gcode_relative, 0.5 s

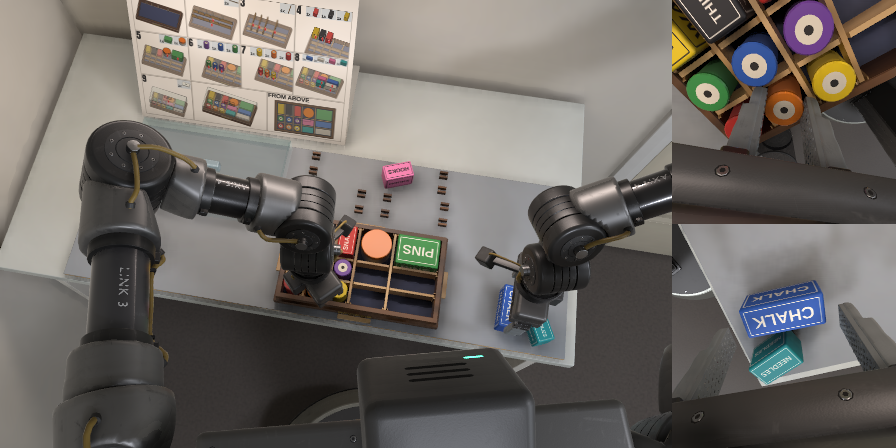R 330 -252 79, 0 0 -100, 95 -31 0, 89. L 392 85 56, 0 0 -100, -86 -51 0, 30. Base. Camera 103 57 1113, 35 -2 -93, -8 -100 -1

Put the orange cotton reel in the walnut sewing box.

T2 G91 G1 X-0.3 Y0.1 Z-0.4 A0.0 B0.0 C0.0 S44.8
